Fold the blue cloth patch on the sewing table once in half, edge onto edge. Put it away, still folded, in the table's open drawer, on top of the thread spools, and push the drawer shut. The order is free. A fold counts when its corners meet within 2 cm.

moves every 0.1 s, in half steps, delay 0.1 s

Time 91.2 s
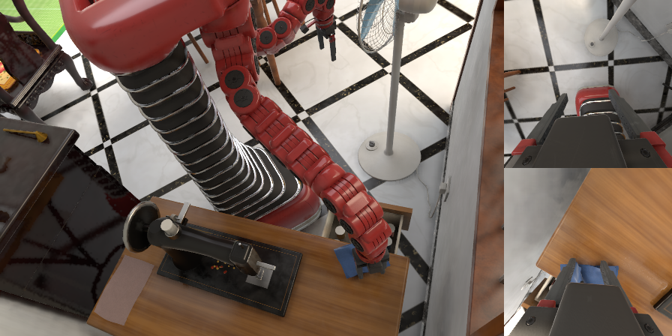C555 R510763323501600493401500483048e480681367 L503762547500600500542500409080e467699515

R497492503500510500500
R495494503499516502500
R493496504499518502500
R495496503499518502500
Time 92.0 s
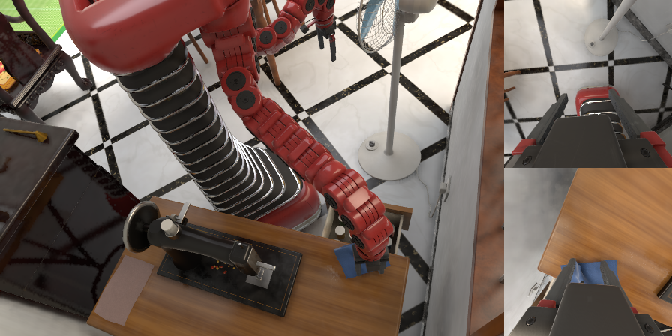C555 R509762324498600492400498498048e482684369 L503762547500600500542500409080e467699515

R498514500
R498516500
R498516500
R498516500
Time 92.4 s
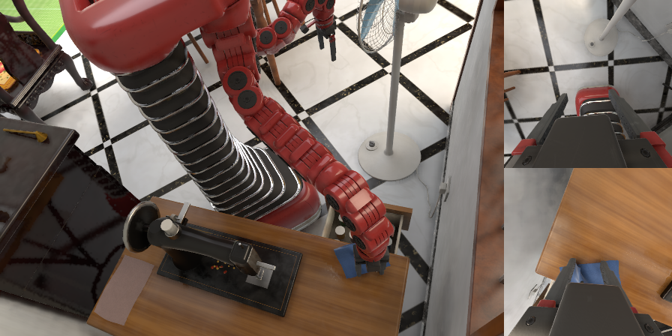C555 R509765324497600492400497498048e482685369 L503762547500600500542500409080e467699515

R498512500
R500508500
hold
hold
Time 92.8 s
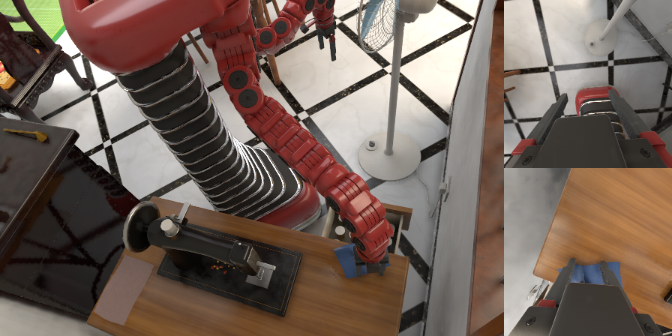C555 R509767324498600492400498498048e483685368 L503762547500600500542500409080e467699515

hold
hold
R497506503500500500508
hold
hold
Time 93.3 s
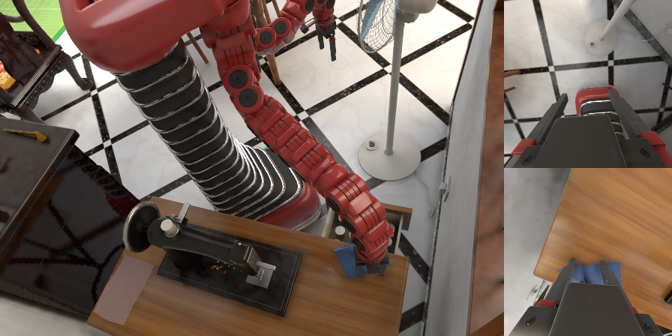C555 R509767324498600492400498498049e482685368 L503762547500600500542500409080e467699515

hold
hold
hold
R499506504500500502509
hold
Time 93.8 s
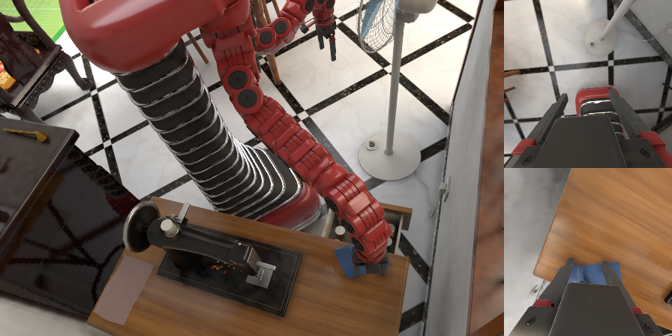C555 R509767323499600492400499498062e482685368 L503762547500600500542500409080e467699515

hold
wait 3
R499506504500500502507
hold
hold
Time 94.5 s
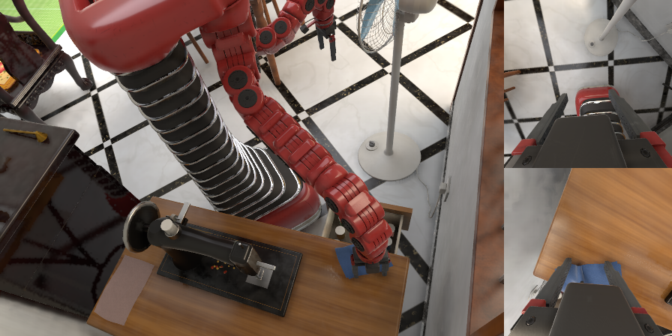C555 R509767323499600492400498498070e482685368 L503762547500600500542500409080e467699515

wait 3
R503506503500500502490
R507506504500500502490
R507506504500500502490
R503506503501500504496
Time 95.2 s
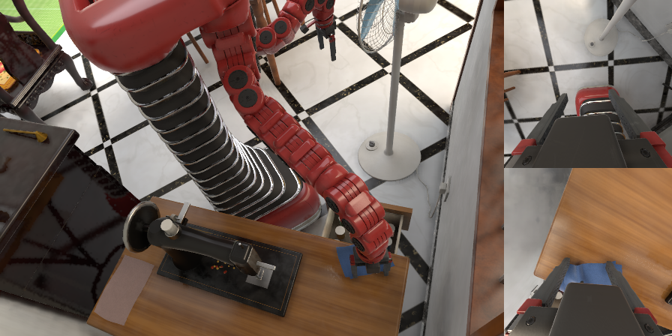C555 R510767324499600492400499498061e483684368 L503762547500600500542500409080e467699515

R497506505501500504503
hold
R497506505
hold
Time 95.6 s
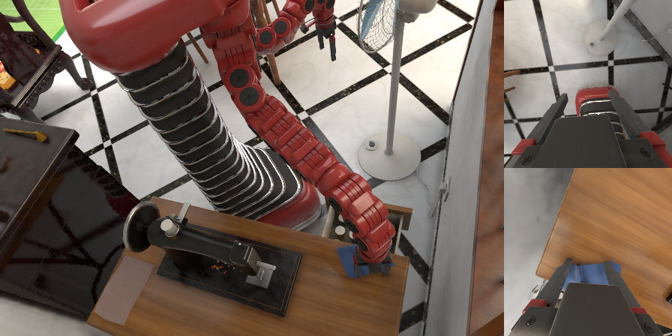C555 R510766323498600492400498498063e484684367 L503762547500600500542500409080e467699515

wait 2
R501506504500498502490
R503506503500500502490
R505506503
R503506503500500502500
R497506505500500502503
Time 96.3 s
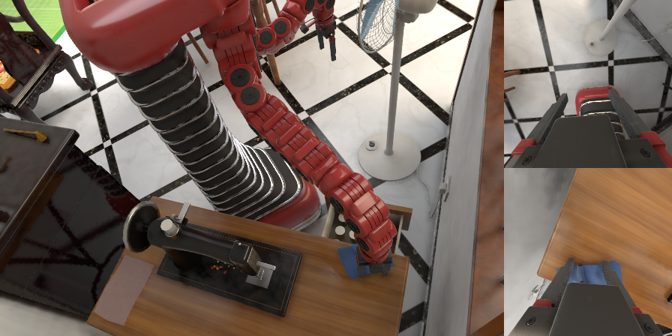C555 R511767324498600492400498498053e485683367 L503762547500600500542500409080e467699515

hold
hold
hold
hold
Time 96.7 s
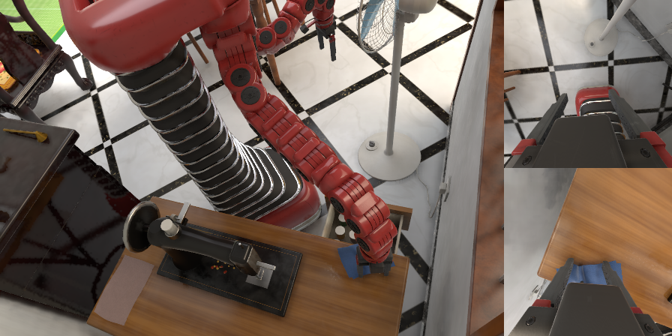C555 R511766324498600492400498499056e484683367 L503762547500600500542500409080e467699515

hold
R501506504501498504490
R503506503501498504490
R503506503499498504490
R499506502
